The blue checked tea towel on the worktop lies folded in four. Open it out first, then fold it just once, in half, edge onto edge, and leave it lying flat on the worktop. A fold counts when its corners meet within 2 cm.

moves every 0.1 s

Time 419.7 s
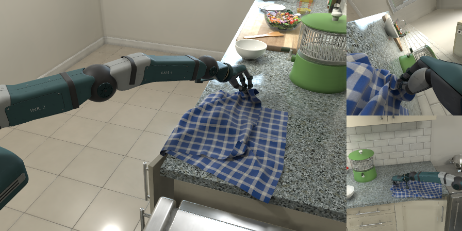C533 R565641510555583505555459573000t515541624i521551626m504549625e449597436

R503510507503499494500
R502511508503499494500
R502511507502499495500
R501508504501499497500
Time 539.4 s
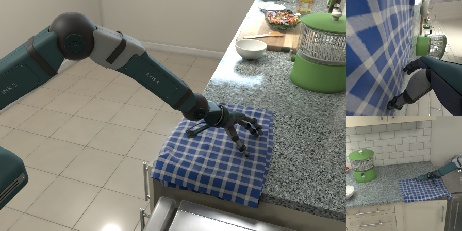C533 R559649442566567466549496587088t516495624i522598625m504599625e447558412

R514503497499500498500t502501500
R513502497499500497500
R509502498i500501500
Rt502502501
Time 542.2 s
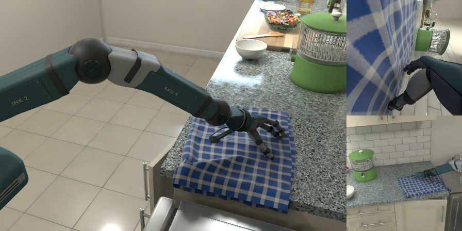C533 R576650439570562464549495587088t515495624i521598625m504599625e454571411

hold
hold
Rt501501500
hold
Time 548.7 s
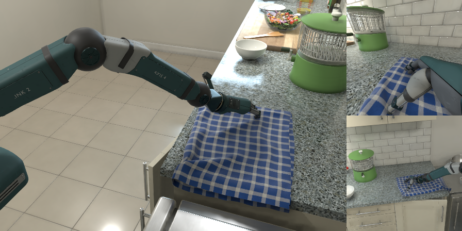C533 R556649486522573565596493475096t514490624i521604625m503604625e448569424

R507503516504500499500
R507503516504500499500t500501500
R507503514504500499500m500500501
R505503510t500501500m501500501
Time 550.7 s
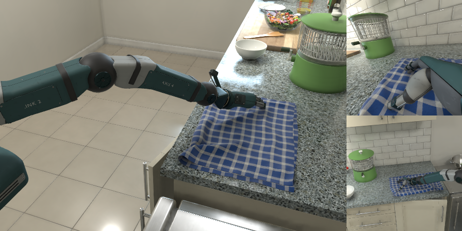C533 R564650500526563573596492473094t516495624i521604625m505604626e451586429

hold
Rm498499500
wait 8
R499490501497499501500t499503502i500498500m499497500
R498477500494497501500t499517502i500487501m500488500
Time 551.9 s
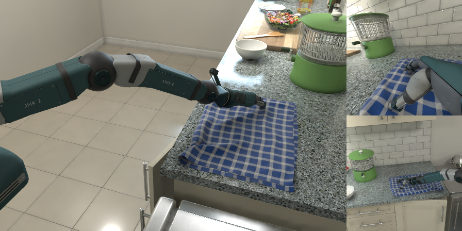C533 R564647500525565572596492474091t515496624i521602625m503602625e451585429

R497466499491496500500t500515501i500487500m501488500
R497466496490495500500t500509500i500489500m501488500
R498471489488495499500t500505499i500490500m500488500
R499478481485494499500t500509499i500488500m500488500
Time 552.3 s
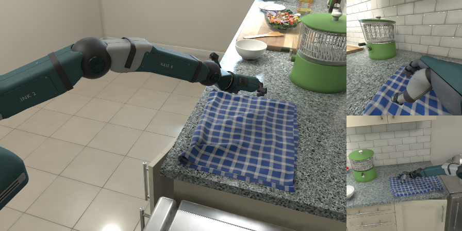C533 R563635497521575563598488482060t515511625i521585626m504585625e449576428

R500484473483493498500i500489500m500488500
R500488469482492498500t500510500i500489500m500488500
R501492467482492498500t500509500i500488500m500488500
R501493468483492498500t500509500i500487500m500488500
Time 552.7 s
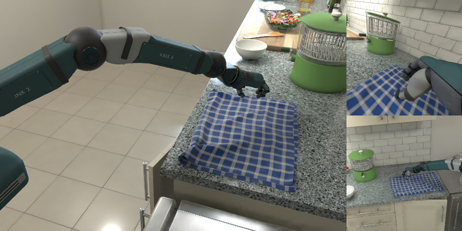C533 R563631483518588544598482497033t515522624i521570626m504570625e448569423

R501494468483492498500t500510500i500494500m500495500
R501493467483491499500t500503500i500494500m500494500
R501493466482491499500t500504500
R501493465482490499500t501506498i500494498m500497499
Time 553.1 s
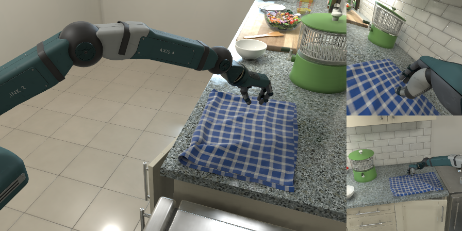C533 R563629469516596524597481514019t515529624i521563626m504563626e448564418

R501494465483490499500t502521493i500486495m500493497
R502495463484490498500t500504499i500497499m500498499
R503498461484490496500t500508498i500495499m500496499
R504501460484490495500t499489504i500507503m500503502
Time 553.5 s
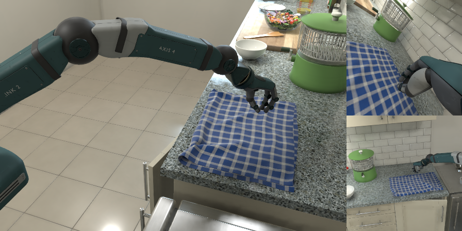C533 R564627453518598504593482532002t516540622i521555623m504559624e448560413

R504504459485490493500t499492503i500507502
R504507457485491491500
R503510457486491490500
R502511458485492490500
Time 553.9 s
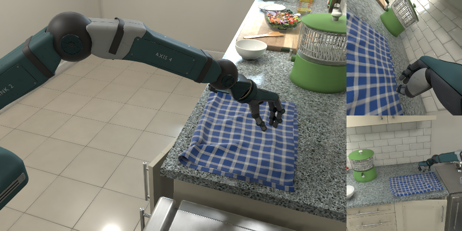C533 R566630436531594486585479548016t515531625i521562625m504562625e447556407

R502510459485492490500
R501508460485493490500
R502508459485494491500
R502508459484494491500
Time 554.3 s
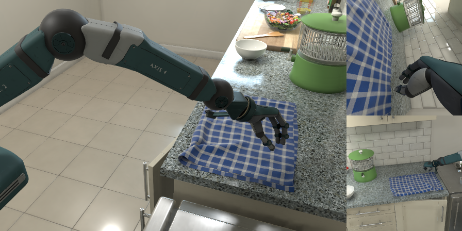C533 R568633419545584471577479560016t515531625i521562625m504562625e446553402

R502511459484494492500
R501514463485495492500
R501520471489497493500
R502524479493498495500
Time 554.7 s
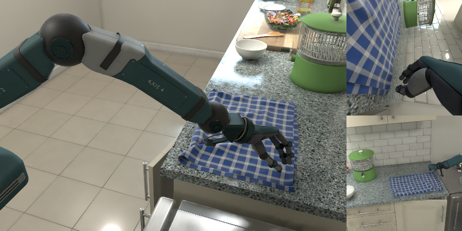C533 R569640405556572459571483568016t515531625i521562625m504562625e447554397

R501523487496499497500
R500518492498500498500
R500510496499500498500
hold
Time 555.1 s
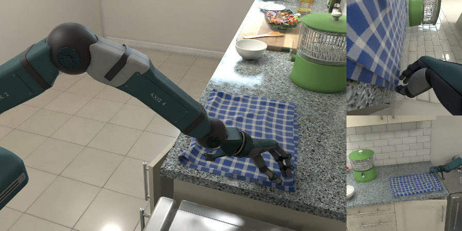C533 R569646402558569457571483569016t515531625i521562625m504562625e450558396

hold
hold
R499503499
R499506499
R500509499
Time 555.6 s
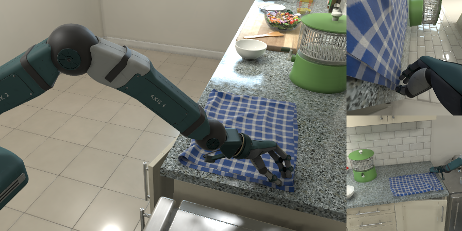C533 R569647402558569457571483569016t515531625i521562625m504562625e450559396

R501508500
hold
R500502500
hold
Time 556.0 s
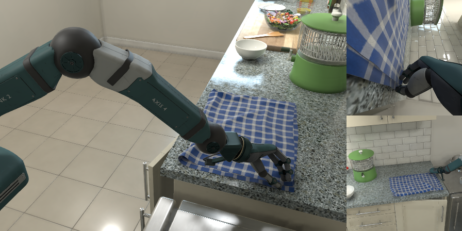C533 R569649402558569457571483569016t515531625i521562625m504562625e451560396

hold
hold
hold
R500501500
hold
hold
R500501500
Rt501500500i500499500
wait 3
Rt502500500
R500501500i501499500
hold
hold
R500502500
Rt502500499i500499499
hold
hold
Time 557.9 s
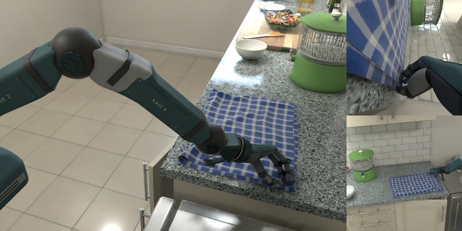C533 R569649402558569457571483569015t515532624i522562625m504562625e451560396

R499502499t501503501i500496500m500495500
R498502498500500501500
R497502496500501501500t500503501m500495500
R497502495t500504500i500495500
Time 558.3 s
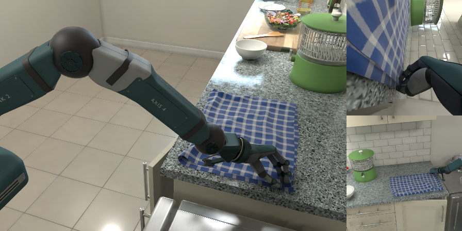C533 R568649401558569457571483568008t515535625i521560626m504557626e451560396

R498502496t500504499i500496499m500498499
Rt501508498i499493498m500497499
Rt501509497i499493497m500496498
hold
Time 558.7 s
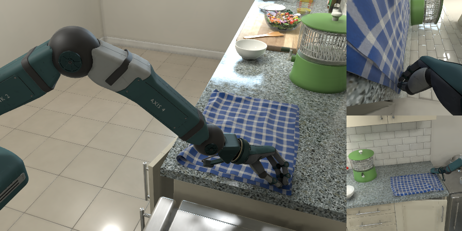C533 R568650400558569457571483568000t516543622i520554624m504553624e451559396

hold
Rt500502499m500499500
Rt500504499i500496499
R500496499t500496501i501503501m500502501
R499492499499500501500t500500501i501500500m500501500
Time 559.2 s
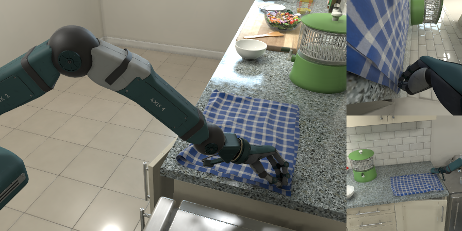C533 R568649400557569456571484568000t516542623i521555624m504553624e451559396

R498490498497499502500t500495502i501501501m500503501
R496492497496498503500i500500501
R495495497495498504500m500502501
R496497497495497504500
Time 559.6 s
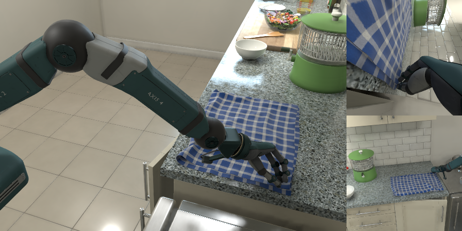C533 R566646399555569454570491571002t515539624i521556625m504555625e449556395

R496496497495497504500
R496496497495498504500
hold
R499499500499499501500
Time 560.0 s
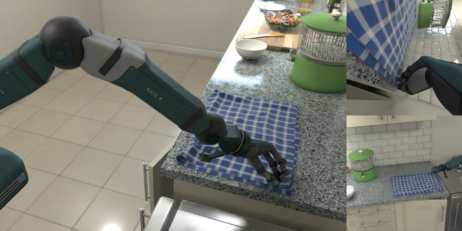C533 R565645398554569452568498573002t515538624i521556625m504555625e448555395

R500500500
hold
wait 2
Rt512495500i500510500m500511499
hold
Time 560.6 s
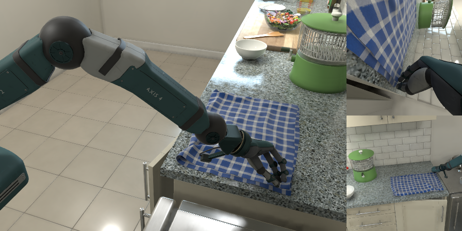C533 R565645398554569452568498573005t518537625i521557625m504558625e448555395

Ri500510500m500512500
Rm500509501
hold
hold
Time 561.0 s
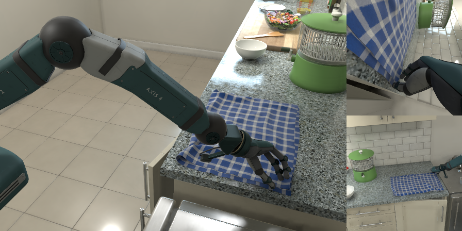C533 R565645398554569452568498573020t527534624i521567625m504571625e448555395

hold
Rm500501500
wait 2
R502501501500500502500
R504503501500500503500
R505505501500500504500
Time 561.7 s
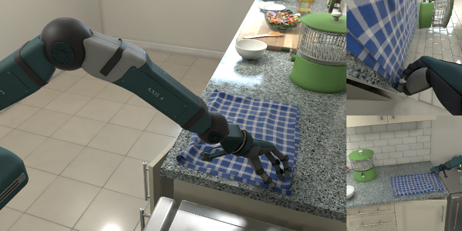C533 R566645398552570452568499573022t527533624i521567626m504573625e448556395

R504505501500500503500
R502502501500500502500
hold
hold
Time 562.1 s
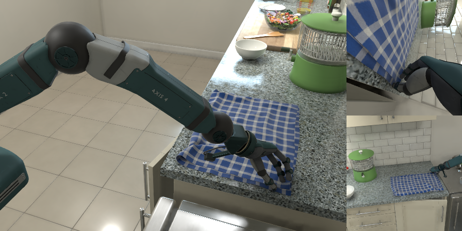C533 R567647398550572452568502573022t527533624i521567626m504573625e450557395

R500503500
R500505500
R500507500
R500506500
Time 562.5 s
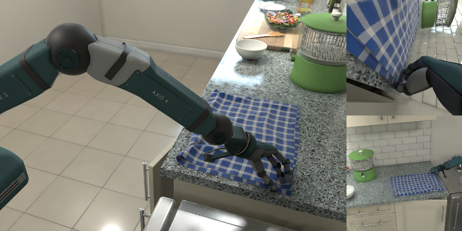C533 R567648398550572452568502573022t526533624i521567626m504573625e450558395

Rt502501501
Rt505500501
Rt505501500
R501505500t503501499
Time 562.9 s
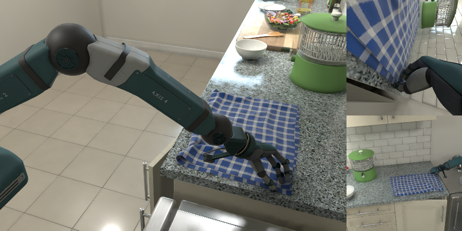C533 R566648398550572452568502573020t526535625i521567626m504573625e450558395

Rt502501498
hold
Rt502502498
R501504501500500501500t502504498
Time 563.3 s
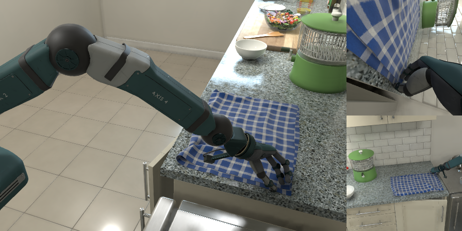C533 R566648398550572452568502573020t524535623i521567625m504573625e450558395

R501504501500500502500t502505498
R501503501500500502500
R501503500500500502500
R500503500500500502500
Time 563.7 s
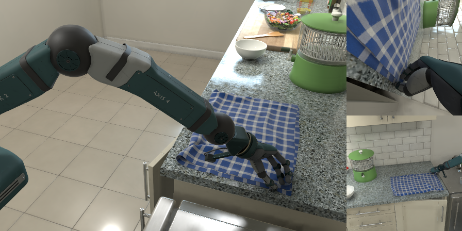C533 R567649398548573451568504573017t525538622i521567625m504573625e450559395

R500503500500500503500t502503499
R500503499
R500503499500500503500t502503499
R500503500500500503500
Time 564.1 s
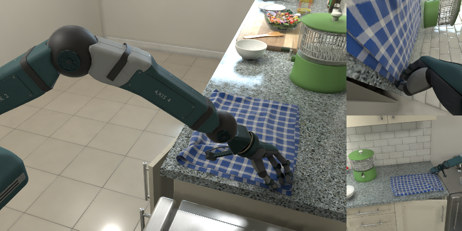C533 R567649398546574451568506573014t526541621i521567625m504573625e451559395

R500503500500500503500t502503499
hold
R499504500
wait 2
Rt501501499
R499502500
R499500499500500500500
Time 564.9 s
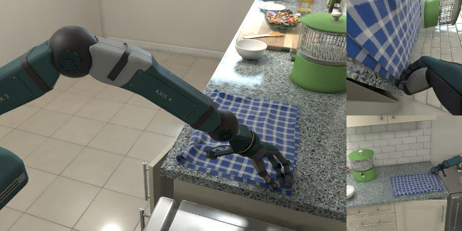C533 R567649398545575451568507573012t527543620i521567625m504573625e451559395

R499497500500500499500t499501500
R500495500500500498500t494501500
R500494500t493501500
Rt494501500
